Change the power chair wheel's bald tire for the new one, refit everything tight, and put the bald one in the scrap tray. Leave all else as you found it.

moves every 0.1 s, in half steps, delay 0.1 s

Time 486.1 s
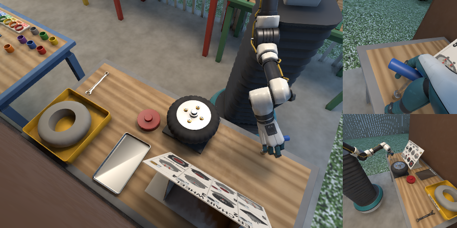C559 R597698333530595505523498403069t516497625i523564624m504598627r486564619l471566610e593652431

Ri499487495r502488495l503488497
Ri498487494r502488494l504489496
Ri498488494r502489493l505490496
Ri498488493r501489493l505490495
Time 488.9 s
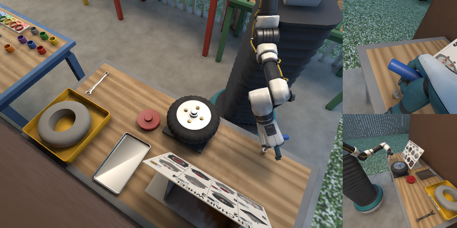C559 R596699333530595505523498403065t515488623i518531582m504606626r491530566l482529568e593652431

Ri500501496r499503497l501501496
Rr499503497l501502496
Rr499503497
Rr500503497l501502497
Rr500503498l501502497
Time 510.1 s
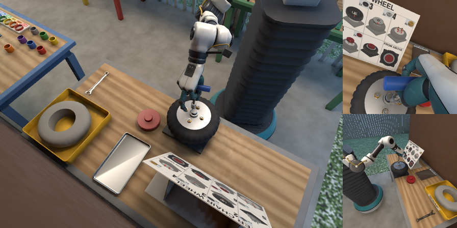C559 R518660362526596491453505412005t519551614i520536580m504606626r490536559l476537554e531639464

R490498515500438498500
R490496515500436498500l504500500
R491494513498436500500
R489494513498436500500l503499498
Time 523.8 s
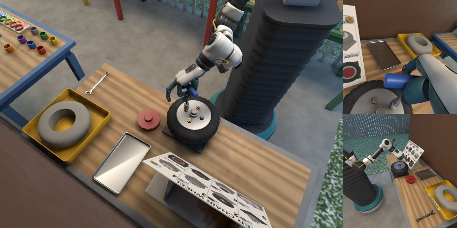C559 R508665364496595468402489482003t519553615i520537579m504606626r491537558l476536555e554654456

hold
hold
hold
R502498500500502502500
R500500500
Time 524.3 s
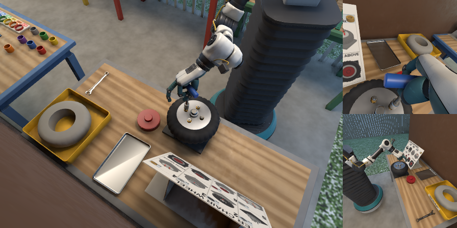C559 R508666364495594468402489482003t519553615i520537579m504606626r491537558l476536555e555654456

R500500500500502500500
R502498502
R502498502
R502500502
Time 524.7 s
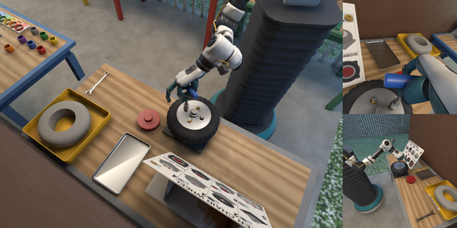C559 R508667364495594468402489483003t519553615i520537579m504606626r491537558l476536555e555654456

R502500502500502500500
R502502502500504500500
R502506500500506500500
R502510500500506500500
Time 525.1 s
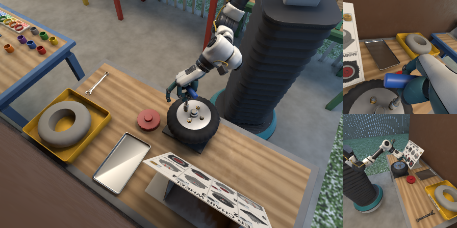C559 R507667364494594467402489485003t519553615i520537579m504606626r491537558l476536555e555655455

hold
R502508500502502500500
hold
hold
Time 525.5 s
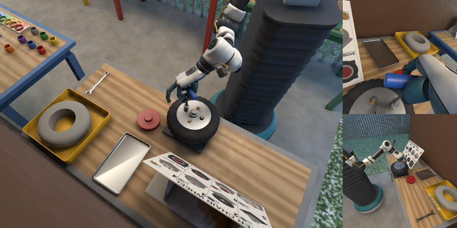C559 R507668364493595468401489487003t519553615i520537578m504606626r491537558l476536555e556655455

R502496504500512500500
R499496506500524500500
R497496506502530500500
R497498508502536500500t502521487l503502499
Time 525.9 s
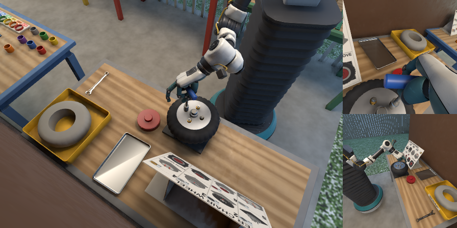C559 R507668364491595469401490497004t519551616i520536578m504606626r491537558l476536555e559655451

R499498510500542502500i499498500l504503498
R499498512502548502500t503523486l504503496
R499498512502556502500t504525485l503501495
R500498514502564502500t506525485l502499496
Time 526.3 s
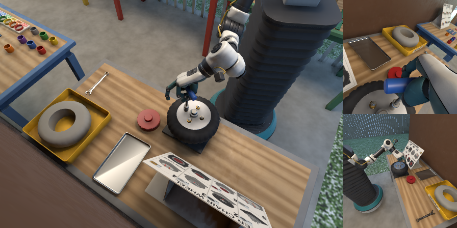C559 R506668364487595470401490511007t516548616i519534579m504606626r489537561l477540555e561654447

R500500514502572502500t507526485l501496497
R501502512504576502500
R501502512504580502500
R499504510504584500500
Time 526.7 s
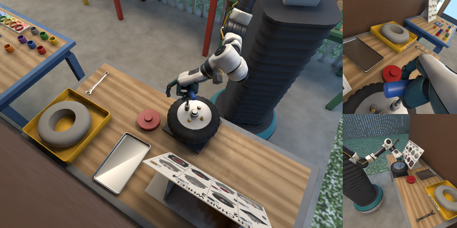C559 R506668366481594473405489529009t515545616i519534580m504606626r489538565l476538556e564653443

R497504510504588498500t509528485l504500498
R497506508504586498500t511529485i500499498l504499497
R500506502504574498500t513530485i500499498l505499496
Rl503499497
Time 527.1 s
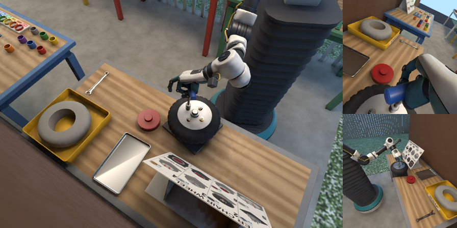C559 R505667367475595479414489550008t513547614i519535580m504606626r488540565l478537554e566650436

Rt513526487
Rr502499495l501501499
R500506498500544498500
R502506498500532498500
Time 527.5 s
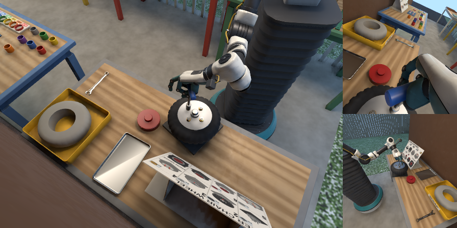C559 R506667367475595479414489550007t514547614i519535580m504606626r488541566l478538554e566650436

R502504498500520500500
R504504498500512500500t510525487l501500501
R504502498500504500500t511524487l501500502
R504500500500498498500t510522488l500499503
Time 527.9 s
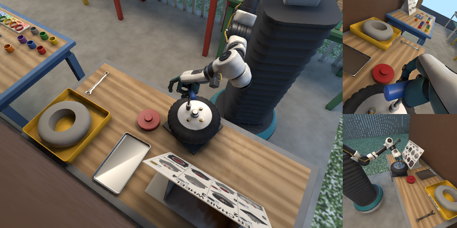C559 R507668367477595477409488540006t519551614i520537581m504606626r489540566l477537555e566653440

R506500501500492498500t510522488i499497499
R504498500500498500500t508521488l501499500
Rt505520488r501500495l503500497
hold
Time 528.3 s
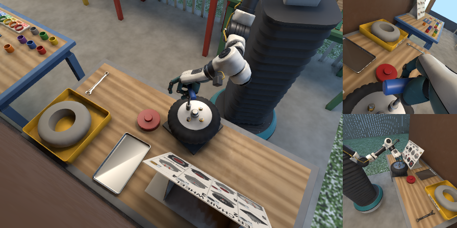C559 R507668367479595475406488533005t523552614i521539581m504606626r490539565l475537557e565654442

hold
R506498501500496500500t502520488l504501498
R510498501500486500500t501520488i499496499l504501497
R510498501500484498500t499520488i499496499r501500495l505502497
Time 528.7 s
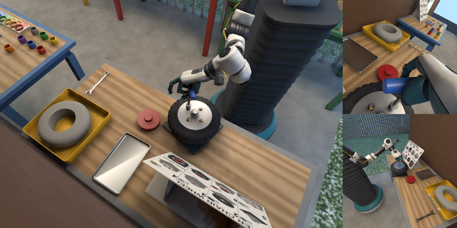C559 R508668367480594474404487526004t522553614i521540581m504606626r490538565l477538555e565655445

R508500501500484498500t498519488i499496499r501500495l504501497
R506498501500490498500t497518489i499496500r501500495l503500498
R504494502502496498500i499496500l501498499
R504484502
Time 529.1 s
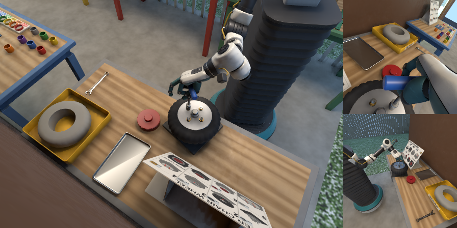C559 R509668366483595472402488518003t521555613i521541581m504606626r491537564l477538553e564655447

R504472502
R504460502
R504454502500494500500
R505468492500472500500t500517489l503501501
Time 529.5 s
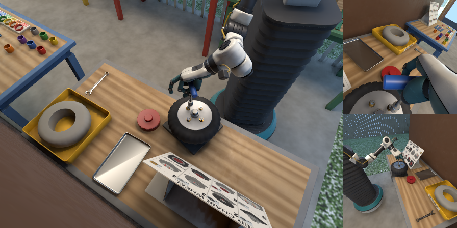C559 R509661366484595472402488516004t520555614i521541581m504606626r491537563l476536554e563654445

R506488485502450500500r501501496l503502502
R506494483500440500500t499518489r501500495l503503502
R506494485500436500500t498518489
R508494487500436500500t497518489r501500495l502501499
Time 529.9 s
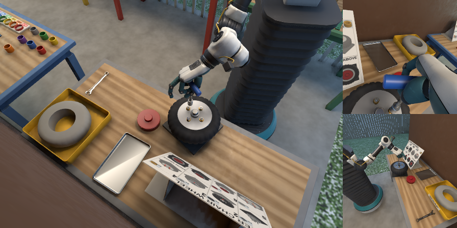C559 R510660362498595469405488470003t520555614i521541581m504606626r491536561l478539556e554654454

R509496487498436498500t496518488r502500496l501499497
R511496487498436498500
R511494487498436500500
R509494487498436500500t501517489l502499499
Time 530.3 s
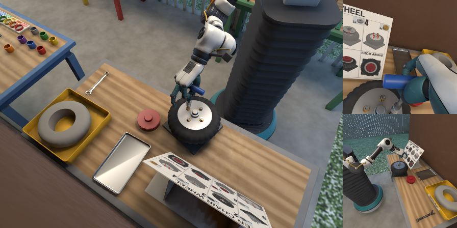C559 R512660360511595470426488434003t519555614i521541581m504606626r492535560l477538555e539647465

R509496487500436500500t500517489r501501496l502498499
R509496489500436498500l503498499
R509496491498436498500t498517489r502500496l503498499
R507494491498436500500r502500496l502499498
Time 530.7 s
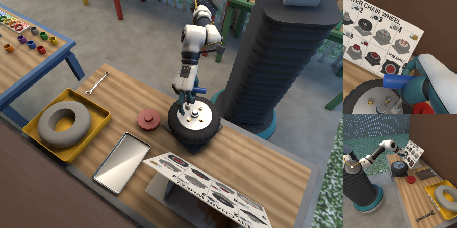C559 R515661357525595481469489405004t520555614i521541581m504606626r493534558l478536555e528637467

R507494493500436500500t497518488
R509494493500436500500
R509494495498436498500
R509494493498436498500t501517489l501502500
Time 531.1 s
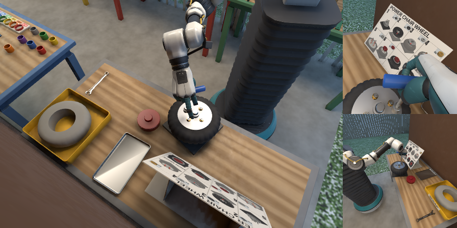C559 R516661357532595494517488402003t519555614i521541581m504606626r494533557l478536554e526632457

R507494493500438500500t500517489i499496500l501504500
R507494495500438500500i499497500l501504501
R506494497500442500500t498518489l501503500
R508496501500460500500l502501499
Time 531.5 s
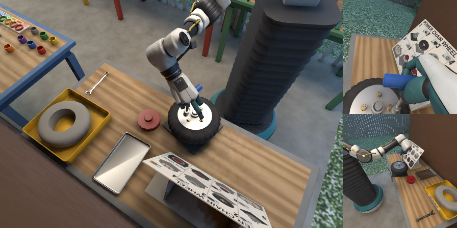C559 R517661356533594507553488416003t519555614i521542581m504606626r494533557l477540555e532625436

R506500503t497517489l503499498
hold
Rt501516490l502496499
R502496504i499497500l501496499
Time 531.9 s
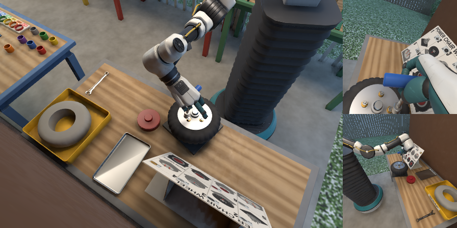C559 R517661356532594509559488420003t519556614i521542581m504606626r494533556l478537555e533624433

R502496502500500502500t500516489l500496499
Rl499498498
R504500502500492496500t499516489l500500497
R502506504501484492500t498516490i499497500l501503497
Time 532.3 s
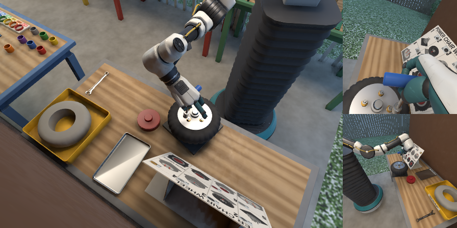C559 R517662356533594511562487422003t519556614i520543581m504606626r494533556l476535554e533622431

R502508502501482490500
R508504505501484492500
R509498505500490496500
hold
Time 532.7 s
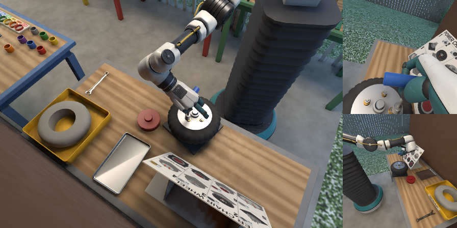C559 R517664356537592515568484428003t519556614i520543582m504606626r494533556l476538553e536611421

hold
hold
R505494507
R504494504500502500500
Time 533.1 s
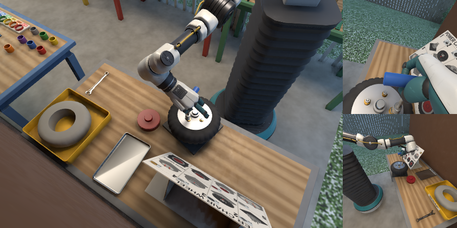C559 R517664356537592515568484428003t519556614i520543582m504606626r494533556l476538553e536611421

R504494502500512498500
R506492503500522498500
R506492505500526498500
R506490503500528496500
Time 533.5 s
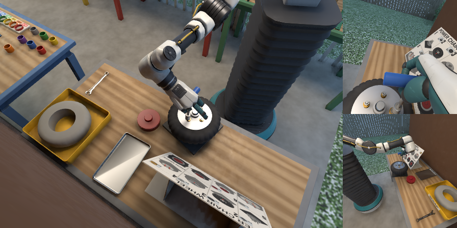C559 R517663356539591510558484420003t519556614i520543582m504606626r494533556l476538553e533621430

R504494498498536498500
R502498496498544500500
R502496496498546500500
R500496496498546500500
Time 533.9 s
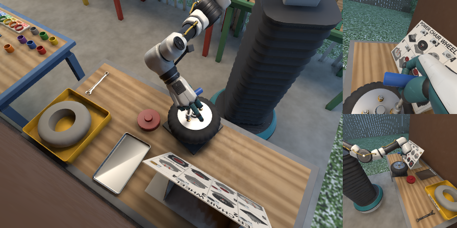C559 R518663354541591498532483407003t519556614i520543582m504606626r494533556l476538553e529629445

R498498498500548500500
R500498498500546500500
R500498496498546500500
R498498496498546500500
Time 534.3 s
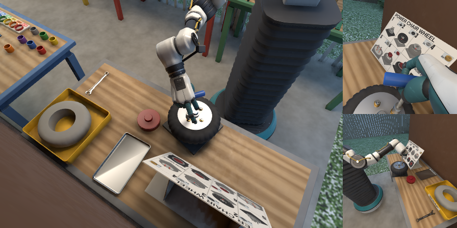C559 R517663353538591483497483402003t519556614i520543582m504606626r494533556l476538553e528634458

R498498496498546500500
R498496496498540500500
R500496498500524500500
R502496500
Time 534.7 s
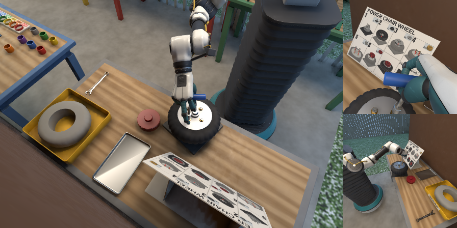C559 R516663351532591473471482406003t519556614i520543582m504606626r494533556l476538553e530638463

hold
hold
R502500502502498500500
R504502502502496500500
R506502503
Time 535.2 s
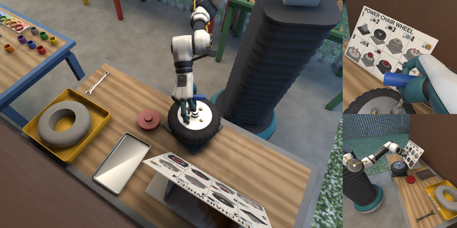C559 R516664351532591474471483406003t519556614i520543582m504606626r494533556l476538553e530638463

R504500502
hold
hold
hold
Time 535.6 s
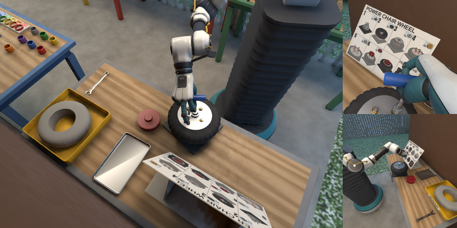C559 R516665352533591474472483405003t519556614i520543582m504606626r494533556l476538553e531639463

R504500502500498498500
R504502502
R502502502500502500500
R502504500
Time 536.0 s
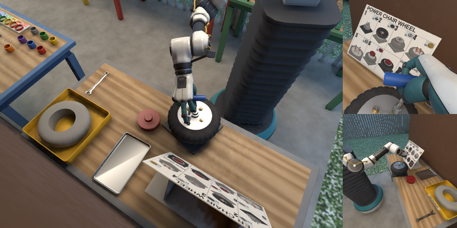C559 R516666352534591474472483405003t519556614i520543582m504606626r494533556l476538553e531639463

R502506500500504500500
R502504502500504500500
R502502502500504500500
hold
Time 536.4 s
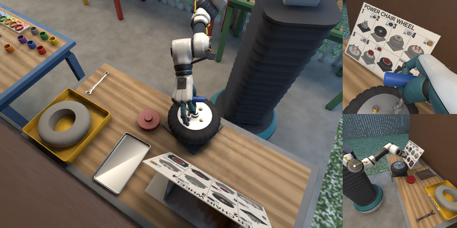C559 R516667352533590473470483406003t519556614i520543581m504606626r494533556l476538553e531640464

hold
R502496500500516502500
R500494500500534504500
R498494500500540502500t502515491l503500502
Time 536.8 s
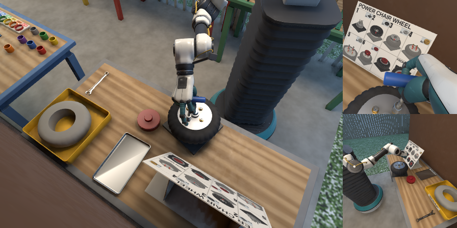C559 R515667351529591469458483411003t519556614i520543581m504606626r494533556l476538553e534642465

R498494500500538502500l504500503
R496494500500536502500t501515490l505500504
R496494500500536502500
R498494500500538500500t500515490l503500499
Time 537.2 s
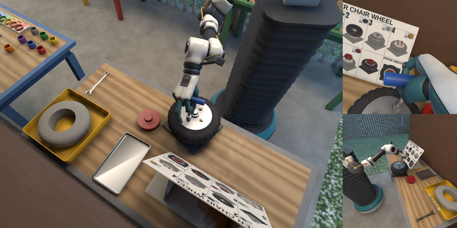C559 R514667351519591463436483425003t519557614i520543581m504606626r494533556l480537558e541648463

R500494500500538500500l500500496
R498494500500538502500
R498494502500538502500t502514491l498501497
R498494504500536502500i499497500l498501497
